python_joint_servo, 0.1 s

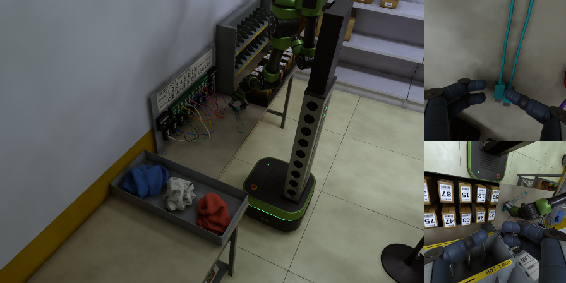R joints 39 -17 143 -1 -108 -138, 299 -323 366, 10 46 -88, -24 87 43, 22, tips 0 -20 130, 12 18 131, -12 19 130. L joints -48 8 55 -43 -64 -71, 396 -35 15, 3 -9 -100, 77 63 -3, 27, tips 0 23 129, 12 -22 131, -12 -22 131. Torso joints 811. Base. Camera -399 1796 1490, 36 -65 -67, -87 -48 1
right.servo_j([0.678, -0.292, 2.491, -0.014, -1.879, -2.402])
right.gripper.move(0.022)
right.move_thumb(0.000, -0.020, 0.130)
right.move_index(0.012, 0.018, 0.131)
right.move_middle(-0.012, 0.019, 0.130)
left.servo_j([-0.835, 0.140, 0.965, -0.749, -1.119, -1.244])
left.gripper.move(0.027)
left.move_thumb(0.000, 0.023, 0.129)
left.move_index(0.012, -0.022, 0.131)
left.move_middle(-0.012, -0.022, 0.131)
torso.move(0.811)
base.move(0.000, 0.000, 0.000)

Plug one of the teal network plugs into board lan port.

right.servo_j([0.677, -0.290, 2.489, -0.014, -1.880, -2.402])
right.move_index(0.012, 0.019, 0.131)
right.move_middle(-0.012, 0.019, 0.131)
left.servo_j([-0.836, 0.181, 0.852, -0.774, -1.066, -1.187])
left.gripper.move(0.028)
left.move_index(0.012, -0.022, 0.130)
